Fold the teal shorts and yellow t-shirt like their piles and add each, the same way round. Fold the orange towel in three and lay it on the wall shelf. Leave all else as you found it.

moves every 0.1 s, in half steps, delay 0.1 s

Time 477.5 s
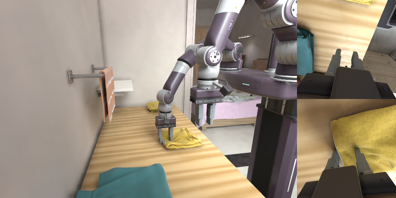C516 R517607432500600500599500515014e558500458 L546562382500600500599500515030e579445390

R508510503500500500493
R511508503500500500500
R513510504
R515510503
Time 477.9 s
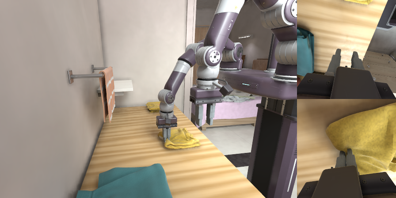C516 R518607433499600500599501515006e559499458 L546562382500600500599500515030e579445390

R515510503
R513510502
hold
R506510503
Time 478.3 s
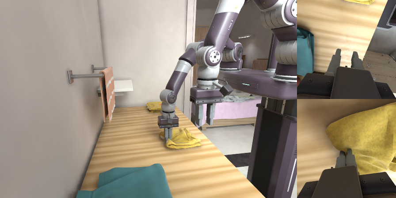C516 R520607433499600500599501515006e559498458 L546562382500600500599500515030e579445390

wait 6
R506508503
R509500504
R509490504
R508478503
R507468501
